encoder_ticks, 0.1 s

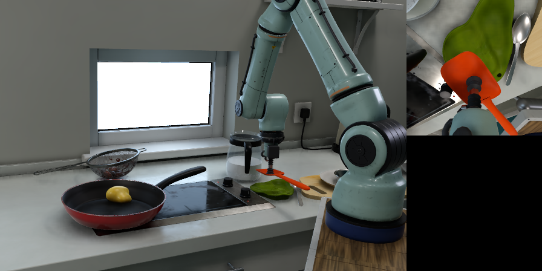R joints 28 31 -12 127 15 28 15, 526 -353 64, -6 7 -100, -93 -37 3, 0. Camera 318 1025 497, 29 -93 -23, -95 -30 5
2368,2404,1906,3489,2223,2372,2222,0

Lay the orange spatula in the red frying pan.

2309,2345,1907,3497,2179,2424,2287,0
